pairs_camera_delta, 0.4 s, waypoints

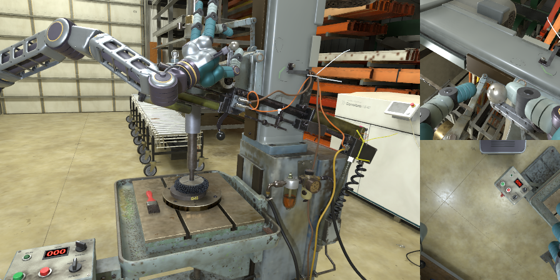R -594 -350 509, -4 96 26, 42 -22 88, 202, tips 0 -119 232, 37 116 235, 0 116 235, -37 116 235. L 78 -337 961, 59 -57 57, 50 82 29, 45, tips 0 39 232, 37 -161 209, 0 -34 235, -37 -164 207. Camera 648, 3 -96 -26

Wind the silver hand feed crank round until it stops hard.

R: position x=-2 y=-1 z=-1 rotation rx=+0.1 ry=+0.0 rz=-0.1 thumb thumb_x=+0 thumb_y=+0 thumb_z=+0 index index_x=+0 index_y=+0 index_z=+0 middle middle_x=+0 middle_y=+0 middle_z=+0 ring ring_x=+0 ring_y=+0 ring_z=+0 | L: position x=-8 y=-4 z=-6 rotation rx=-0.2 ry=-0.1 rz=-0.8 grip=-14 thumb thumb_x=+0 thumb_y=-14 thumb_z=-4 index index_x=+0 index_y=-3 index_z=-3 middle middle_x=+0 middle_y=+0 middle_z=+0 ring ring_x=+0 ring_y=+0 ring_z=+0
